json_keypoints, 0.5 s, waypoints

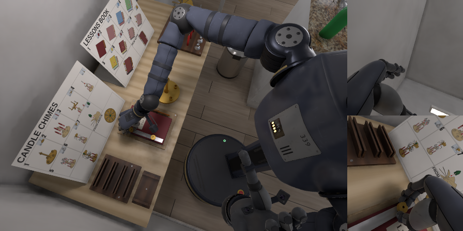R 553 -223 51, 0 0 -100, 99 16 0, 14, tips 14 33 124, 24 62 125, 6 61 124, -9 40 59, -21 40 53. L 319 82 620, 16 -70 70, -3 -71 -70, 96, tips 15 12 123, 21 -106 124, 4 -106 125, -13 -107 122, -28 -104 102. Camera 462 64 898, -12 -35 -93, -98 20 6
{"right": {"points": [552.1, -222.5, 171.1, 535.9, -225.3, 51.0, 569.4, -219.7, 51.2], "thumb": [14.5, 32.7, 123.9], "index": [23.9, 62.1, 124.8], "middle": [5.5, 61.3, 124.1], "ring": [-9.5, 40.1, 59.0], "little": [-21.2, 39.5, 53.5]}, "left": {"points": [299.1, 165.6, 536.1, 316.9, 40.8, 579.2, 320.6, 123.3, 660.6], "thumb": [15.1, 12.0, 123.1], "index": [21.1, -105.6, 124.2], "middle": [4.0, -106.2, 125.3], "ring": [-12.6, -106.9, 121.5], "little": [-28.1, -104.4, 102.2]}}

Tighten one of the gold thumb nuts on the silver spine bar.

{"right": {"points": [554.2, -222.6, 171.0, 545.4, -218.3, 51.0, 563.4, -227.1, 51.0], "thumb": [16.8, 50.6, 117.9], "index": [22.4, 53.1, 121.9], "middle": [5.4, 55.1, 121.5], "ring": [-10.5, 41.9, 56.4], "little": [-21.3, 41.2, 51.3]}, "left": {"points": [299.3, 166.0, 536.0, 317.1, 41.2, 579.1, 320.9, 123.8, 660.5]}}
